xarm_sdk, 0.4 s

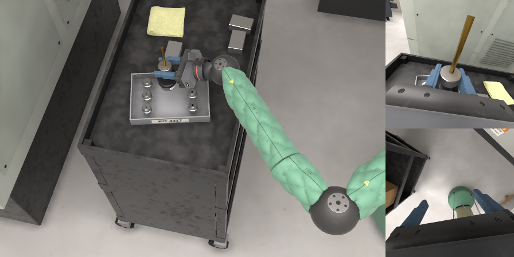R 635 91 975, 0 0 -100, 0 -100 0, 110. L 701 912 875, 71 64 -27, 67 -74 0, 40. Camera -128 1246 2143, 42 -21 -88, -53 -85 -4
right.set_servo_cartesian([635.1, 91.1, 975.2, 179.9, 0.1, 0.0])
right.set_gripper_position(850)
left.set_servo_cartesian([701.0, 911.5, 875.1, 179.7, -74.2, 42.3])
left.set_gripper_position(313)

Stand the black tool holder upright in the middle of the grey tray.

right.set_servo_cartesian([635.1, 90.9, 975.2, 179.9, 0.1, 0.0])
left.set_servo_cartesian([703.3, 911.9, 852.4, 179.8, -74.3, 42.3])
left.set_gripper_position(234)
